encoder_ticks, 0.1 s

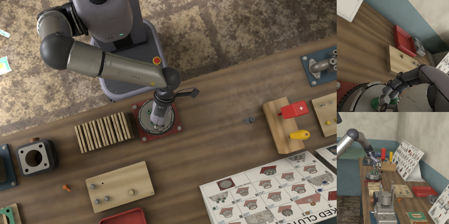R joints 144 -3 55 97 -69 -75 117, 457 72 117, 0 0 -100, 80 -61 0, 15, tips 12 25 104, 20 50 105, 4 55 106, -8 35 47. Torso joints 621. Base. Camera 548 61 1122, -11 3 -99, 30 95 0
3682,2013,2676,3148,1267,1189,3381,15,12,25,104,20,50,105,4,55,106,-8,35,47,621,0,0,2048

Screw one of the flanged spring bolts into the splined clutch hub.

3679,2165,2696,3294,1104,1388,3116,15,12,25,104,20,53,105,4,54,106,-8,35,49,621,0,0,2048
